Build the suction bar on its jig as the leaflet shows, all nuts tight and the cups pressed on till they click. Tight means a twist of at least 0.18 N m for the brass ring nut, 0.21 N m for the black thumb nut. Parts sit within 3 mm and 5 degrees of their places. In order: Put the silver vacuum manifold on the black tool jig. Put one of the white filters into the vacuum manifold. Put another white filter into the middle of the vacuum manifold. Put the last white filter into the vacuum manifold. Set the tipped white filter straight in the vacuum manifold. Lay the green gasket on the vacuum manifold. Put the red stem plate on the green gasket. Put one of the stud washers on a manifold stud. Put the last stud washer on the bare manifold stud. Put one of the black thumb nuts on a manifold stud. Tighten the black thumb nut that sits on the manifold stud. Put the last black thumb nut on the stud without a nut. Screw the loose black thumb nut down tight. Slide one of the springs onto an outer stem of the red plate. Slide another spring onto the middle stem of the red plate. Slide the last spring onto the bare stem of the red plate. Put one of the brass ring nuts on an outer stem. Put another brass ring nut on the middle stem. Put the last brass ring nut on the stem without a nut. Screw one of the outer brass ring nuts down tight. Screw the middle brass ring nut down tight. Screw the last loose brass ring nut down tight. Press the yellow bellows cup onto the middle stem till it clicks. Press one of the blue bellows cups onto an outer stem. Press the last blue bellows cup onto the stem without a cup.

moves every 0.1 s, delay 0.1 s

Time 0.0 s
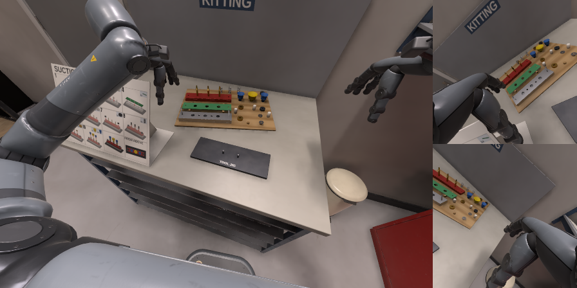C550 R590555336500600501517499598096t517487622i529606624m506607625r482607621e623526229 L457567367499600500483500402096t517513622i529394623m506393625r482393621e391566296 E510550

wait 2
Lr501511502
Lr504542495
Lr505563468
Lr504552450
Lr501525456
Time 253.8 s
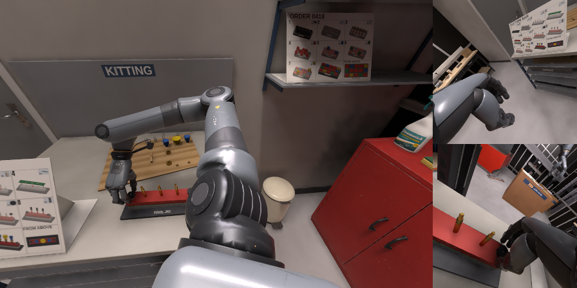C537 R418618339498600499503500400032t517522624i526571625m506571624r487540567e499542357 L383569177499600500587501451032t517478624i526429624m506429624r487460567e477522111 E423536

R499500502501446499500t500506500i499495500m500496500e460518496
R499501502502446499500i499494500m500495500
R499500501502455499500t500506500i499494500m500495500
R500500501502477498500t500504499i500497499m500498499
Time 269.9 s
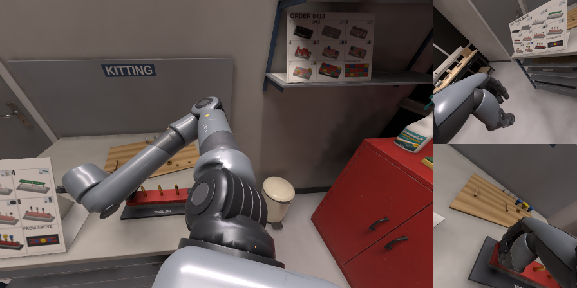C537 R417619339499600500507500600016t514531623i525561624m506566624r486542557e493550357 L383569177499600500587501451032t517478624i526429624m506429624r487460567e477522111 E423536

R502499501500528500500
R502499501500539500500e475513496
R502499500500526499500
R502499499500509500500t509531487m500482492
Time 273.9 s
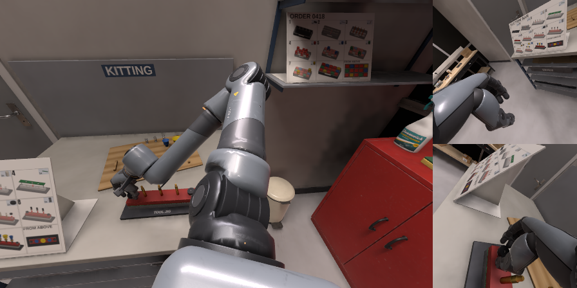C537 R417619339499600500407499537027t517524623i525568625m506568625r487540566e517527351 L383569177499600500587501451032t517478624i526429624m506429624r487460567e477522111 E423536

Rt502524492i499489496m500489495r500500497
Rt504537484i499482493m500482492
R499499500500504500500t505537483i499483494m500482492r500500497
R499500501500523500500t505537483m500481492r500500497
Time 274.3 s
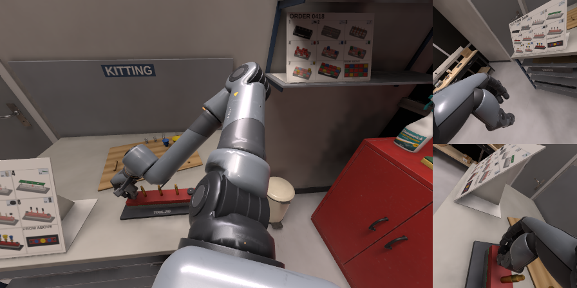C537 R417619339499600500407499537017t517530623i525562623m506565624r487540564e517527351 L383569177499600500587501451032t517478624i526429624m506429624r487460567e477522111 E423536

R498500502500544500500r500500497
R498500502500554499500t508537482m500480491r500500497
R499500503500556499500r500500497e460539513
R500499504501556499500t515535485i499489496m500480491
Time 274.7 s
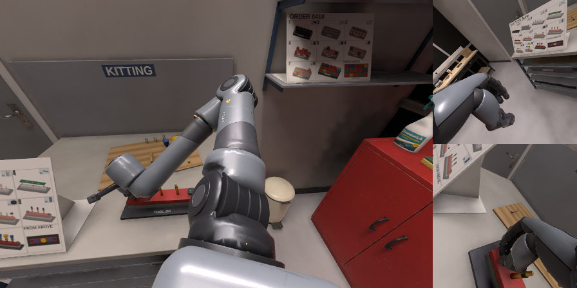C537 R417619339499600499440500580016t508530622i525559623m506566624r487540561e509537356 L383569177499600500587501451032t517478624i526429624m506429624r487460567e477522112 E423536

R502499503501552499500t517533486i499491497m500481492r500501498
R504499502501533499500t517531488i500494498m500481492
R506499502501513499500t511526489i500499499m500483493r500501499
Rt502519493i500497500m500477491r500501499 L504498501
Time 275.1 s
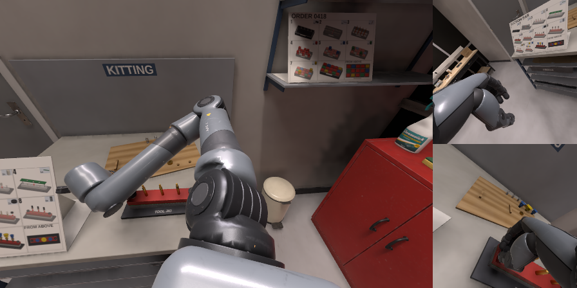C537 R417618339498600500504500600005t520538621i524553621m506567625r487541558e495549357 L383569177500600500587500451032t517478624i526429624m506429624r487460567e478522111 E423536

Rt499516494i500498500r500501499
Rt499512496m500483494
Rt500505498i500500499m500495498
Rt501501499i500502500m500502500r500499501
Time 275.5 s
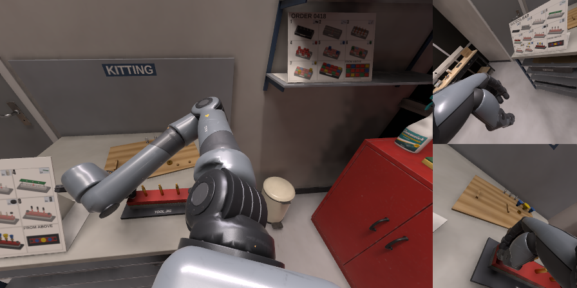C537 R416618339498600500506500600005t521537622i524552622m506566625r487542557e494550357 L383569178500600500587500451032t517478624i526429624m506429624r487460567e478522111 E423536

R508500499t501501499i500503500m500503500 L504498498
Rt500500499i500503500m500502499
Rt500499499i500504500m500502499
R507500501t499492500i501509501m500505499r500500501
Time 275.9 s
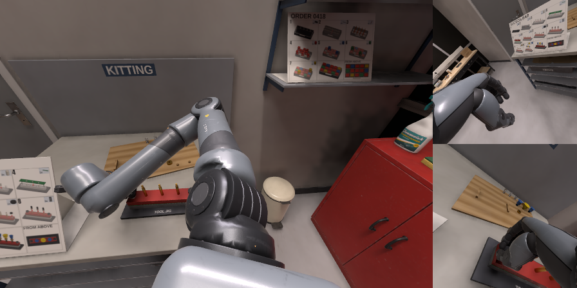C537 R416618339498600500506500600009t522537621i524554622m506570625r487541558e493550357 L383569177500600500587500451032t517478624i526429624m506429624r487460567e478522111 E423536

Rt497487502i501515503m500506500r500499505
Rt496489502i502518503m500503500r500499506
Rt496492502i501515502m500499500r500499506
R499500500t497496501i500505501m500496500r500500504
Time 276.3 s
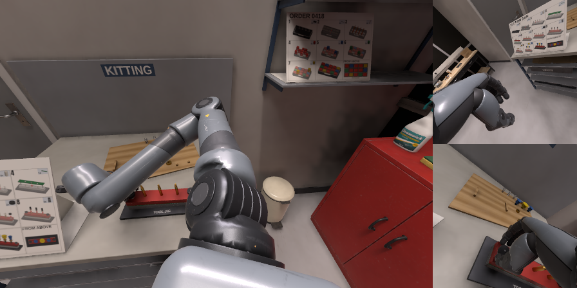C537 R417618339499600500507500600029t520526623i525568624m506575625r487540562e493550357 L383568177499600500587501451032t517478624i526429624m506429624r487460567e477522111 E423536

R497500499t498498501i500499500r500500503 L499501499
Rt499500500i500496500
R500500499 L501500499
hold
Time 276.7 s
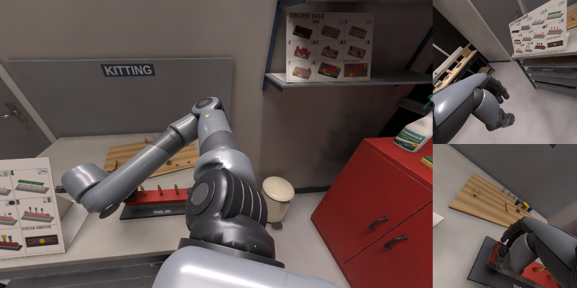C537 R417618339499600500507500600033t517522624i526573625m506572625r487540566e493550357 L383569177499600500587501451032t517478624i526429624m506429624r487460567e478522111 E423536

hold
R500500501 L499500501
R501500501
R501500500500499500500
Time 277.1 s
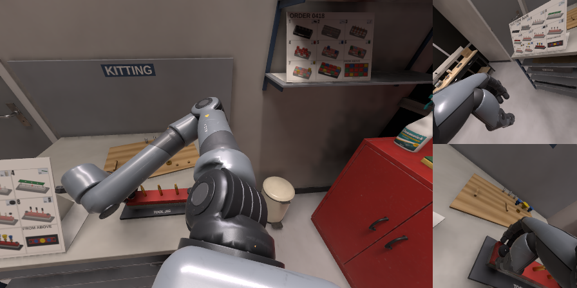C537 R417618339499600500506500600032t517522623i526571625m506571625r487540566e492550357 L383569177499600500587501451032t517478624i526429624m506429624r487460567e477522111 E423536

R502500500500489500500 L500499501
R501500500500471500500
R501500499499458500500
R501500499499454500500
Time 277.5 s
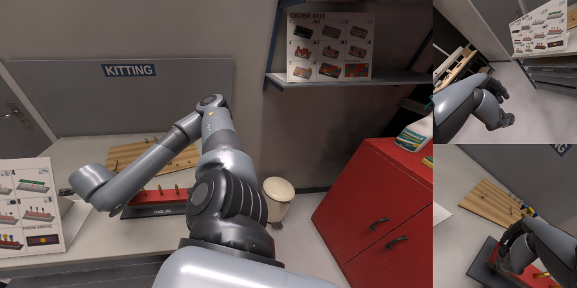C537 R417619339500600500486500599032t517522623i526571625m506571625r487540567e498547358 L383569177499600500587501451032t517478624i526429624m506429624r487460567e477522111 E423536

R502499499500454501500
R501499499500454501500
R501500499499454500500
R501500499499453500500
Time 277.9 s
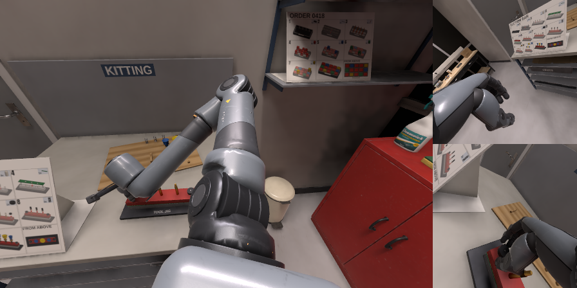C537 R417618339500600501426499568032t517522623i526571625m506571625r487540567e512533354 L383568177499600500587501451032t517478624i526429624m506429624r487460567e477522111 E423536

R501499500499464501500
R500499501499483501500
hold
hold
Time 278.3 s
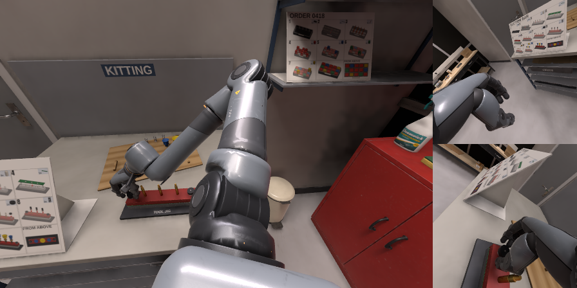C537 R417618339500600500403499524032t517522623i526571625m506571625r487540567e518525350 L383568177499600500587501451032t517478624i526429624m506429624r487460567e477522111 E423536

R500500500500500501500t500504500i499494500m500494500
Rt500510500i499489500m500489500
R501500500500500500500t500504499i500498499m500497499
Rt501517496i500493498m500494497r500500498
